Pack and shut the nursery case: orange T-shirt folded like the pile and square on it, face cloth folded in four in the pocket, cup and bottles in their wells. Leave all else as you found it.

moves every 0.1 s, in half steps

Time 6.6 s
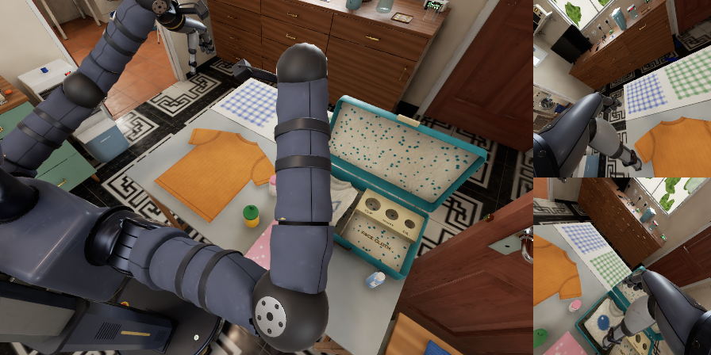C555 R514596354500600500531500595096t515488623i521606624m504606625r487607622l472604602e504583256 L448595425500600500469500405096t515512623i521394624m504394625r487393622l472396602e380595387

B504500438
B504500444
R497498501 L497498501 B503500451
B503500459
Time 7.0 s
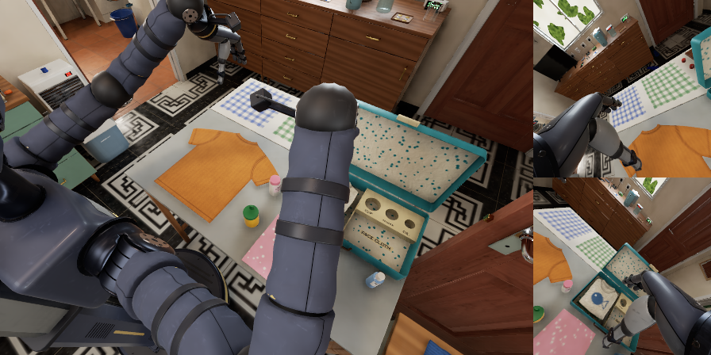C555 R525596327500600500549500587096t515488623i521606624m504606625r487607622l472604602e497583236 L474595410500600500451500413096t515512623i521394624m504394625r487393622l472396602e397595387

L496500502 B502500467
R498500503 B502500474
L498500503 B501500482
B501500490
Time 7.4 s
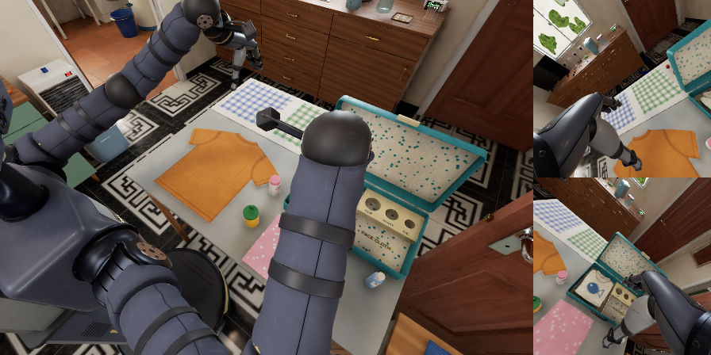C555 R528596317500600500555500583096t515488623i521606624m504606625r487607622l472604602e492582228 L483595403500600500445500417096t515512623i521394624m504394625r487393622l472396602e405595386

R499500502 L496500502
hold
hold
L500500500
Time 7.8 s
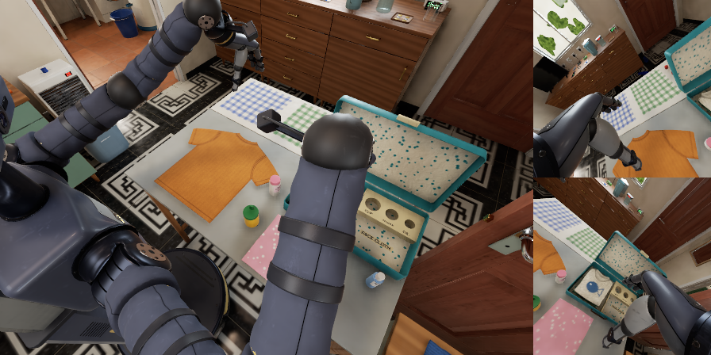C555 R528596316500600500556500583096t515488623i521606624m504606625r487607622l472604602e492582227 L484595403500600500444500417096t515512623i521394624m504394625r487393622l472396602e405595386

hold
hold
hold
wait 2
Re501500498 Le500500504
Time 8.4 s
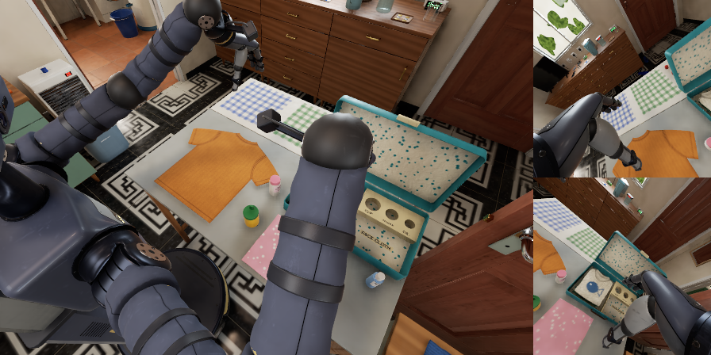C555 R528596316500600500556500583096t515488623i521606624m504606625r487607622l472604602e492582227 L484595403500600500444500417096t515512623i521394624m504394625r487393622l472396602e405595386

Re504498498 L500502500e499500506
R500502500e505496496 Le499500509
Re506496494 Le498500511
Re508496493 Le497498512
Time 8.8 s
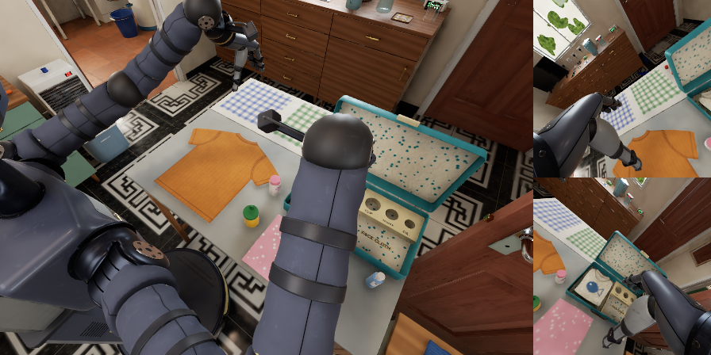C555 R528596316500600500556500583096t515488623i521606624m504606625r487607622l472604602e493581226 L484595403500600500444500417096t515512623i521394624m504394625r487393622l472396602e405595388

Re508496493 Le497496512
Re508494493 Le497496512
Re510494494 Le497496512
Re510494494 Le496494514
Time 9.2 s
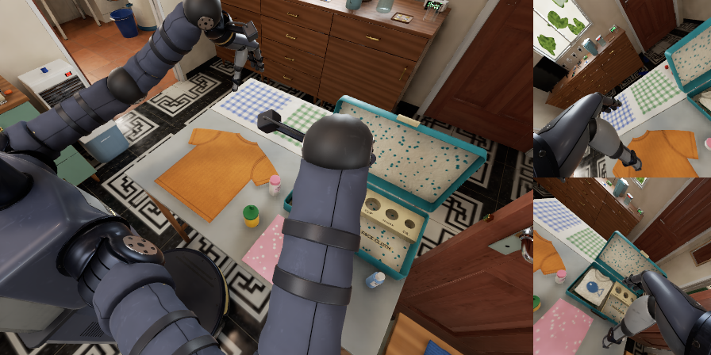C555 R528596316500600500556500583096t515488623i521606624m504606625r487607622l472604602e495580225 L484595403500600500444500417096t515512623i521394624m504394625r487393622l472396602e405594390

Re510494494 Le495494513
Re508492493 Le496492511
Re504488493 Le496492511
Re500482493 Le495492509
